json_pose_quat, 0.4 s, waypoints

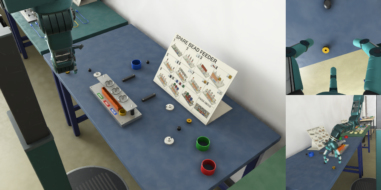R 221 467 66, 0 -1 -100, -78 -63 0, 109, tips 0 -63 152, 54 31 152, -55 32 153. Base. Camera -162 -868 1078, 40 61 -69, 82 -57 -1
{"arm": {"position": [0.221, 0.467, 0.066], "rotation": [0.003, 0.902, -0.431, 0.004], "gripper": 0.109, "thumb": [0.000, -0.063, 0.152], "index": [0.054, 0.031, 0.152], "middle": [-0.055, 0.032, 0.153]}, "base": [0.000, 0.000, 0.000]}

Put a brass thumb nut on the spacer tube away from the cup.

{"arm": {"position": [0.212, 0.497, 0.060], "rotation": [-0.002, 0.914, -0.405, 0.000], "thumb": [0.000, -0.063, 0.153], "index": [0.055, 0.032, 0.152], "middle": [-0.054, 0.032, 0.153]}}
